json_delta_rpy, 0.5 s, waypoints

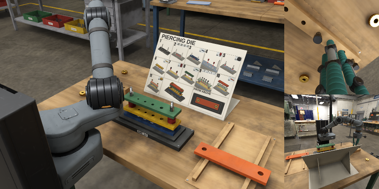R 550 271 89, 1 0 -100, -99 14 -1, 24. Base. Camera -294 -560 686, 69 50 -53, 57 -82 -3

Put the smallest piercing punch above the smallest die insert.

{"arm": {"position": {"x": 0.0, "y": 0.5, "z": -8.2}, "rotation": {"roll": 0.2, "pitch": -0.1, "yaw": 0.0}, "grip": 0.06}}
